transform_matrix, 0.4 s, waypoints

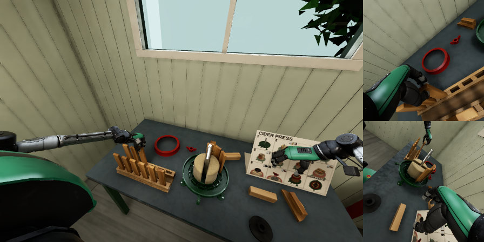R 563 -265 271, 0 0 -100, 13 99 0, 65, tips 15 6 124, 21 87 126, 4 87 126, -13 87 122, -27 89 109. L 458 467 194, 0 0 -100, -100 -5 0, 9, tips 15 -32 124, 24 -56 125, 7 -56 125, -10 -40 59, -21 -39 54. Base. Camera 82 35 769, 74 32 -59, 39 -92 0
right matrix: -0.992 0.128 0.002 0.563 0.128 0.992 -0.001 -0.265 -0.003 -0.001 -1.000 0.271; gripper: 0.065; thumb: 0.015 0.006 0.124; index: 0.021 0.087 0.126; middle: 0.004 0.087 0.126; ring: -0.013 0.087 0.122; little: -0.027 0.089 0.109
left matrix: 0.054 -0.999 0.000 0.458 -0.999 -0.054 0.004 0.467 -0.004 0.000 -1.000 0.194; gripper: 0.009; thumb: 0.015 -0.032 0.124; index: 0.024 -0.056 0.125; middle: 0.007 -0.056 0.125; ring: -0.010 -0.040 0.059; little: -0.021 -0.039 0.054
base: 0.000 0.000 0.000

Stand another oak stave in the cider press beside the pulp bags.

right matrix: -0.991 0.130 0.004 0.563 0.130 0.991 0.001 -0.266 -0.004 0.001 -1.000 0.271; thumb: 0.015 0.006 0.125; ring: -0.013 0.088 0.122; little: -0.027 0.088 0.109
left matrix: 0.053 -0.999 -0.002 0.461 -0.999 -0.053 0.002 0.460 -0.002 0.002 -1.000 0.251; gripper: 0.000; thumb: 0.017 -0.052 0.117; index: 0.022 -0.046 0.122; middle: 0.006 -0.046 0.120; ring: -0.010 -0.041 0.058; little: -0.021 -0.040 0.052
